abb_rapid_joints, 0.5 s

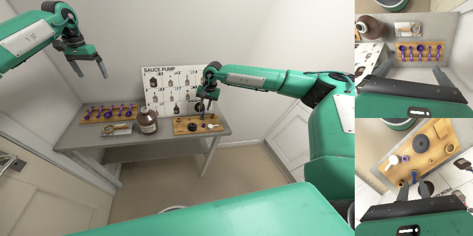R joints 96 47 -98 97 -87 85 -100, 614 -260 106, 0 0 -100, 50 86 0, 28. L joints 105 33 -87 65 -83 105 -162, 720 277 293, 0 0 -100, 26 97 0, 110. Torso joints 637. Camera 136 -14 548, 68 -12 -72, -18 -98 0
T_ROB_R: MoveAbsJ [96.0,47.1,-98.3,97.5,-86.6,85.4,-99.9], vmax, fine, tool0;
T_ROB_R: g_MoveTo 28.3;
T_ROB_L: MoveAbsJ [104.7,33.4,-86.9,65.0,-83.4,105.0,-162.2], vmax, fine, tool0;
T_ROB_L: g_MoveTo 110.0;
Set_torso [636.5];

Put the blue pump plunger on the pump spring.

T_ROB_R: MoveAbsJ [94.1,47.0,-98.9,97.1,-88.0,83.6,-100.0], vmax, fine, tool0;
